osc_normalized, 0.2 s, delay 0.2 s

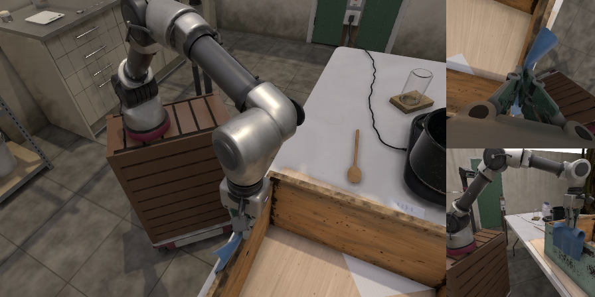R 894 113 1041, -1 0 -100, -68 -73 1, 5. Camera 1189 17 1591, -69 15 -71, 28 96 -7

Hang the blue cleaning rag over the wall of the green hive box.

[0.023, 0.022, -0.104, 0.000, 0.000, 0.000, 1.00]
